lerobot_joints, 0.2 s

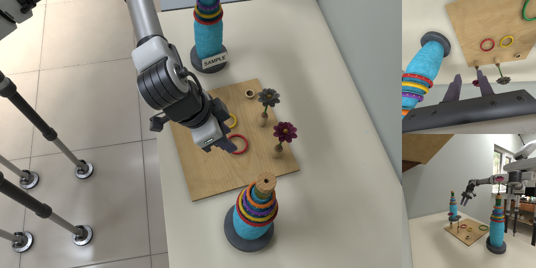R joints -22 106 91 105 104 79 86, 765 -269 196, 49 -5 -87, -11 99 -12, 36. Torso joints 635. Camera 682 -585 817, 4 47 -88, 99 -14 -3
{"j1.pos": -21.6, "j2.pos": 106.0, "j3.pos": 91.1, "j4.pos": 104.8, "j5.pos": 103.7, "j6.pos": 78.7, "j7.pos": 85.6, "grip.pos": 33, "t1.pos": 634.7}

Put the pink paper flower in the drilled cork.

{"j1.pos": -20.9, "j2.pos": 106.2, "j3.pos": 97.5, "j4.pos": 108.2, "j5.pos": 116.1, "j6.pos": 76.7, "j7.pos": 80.0, "grip.pos": 33, "t1.pos": 634.7}
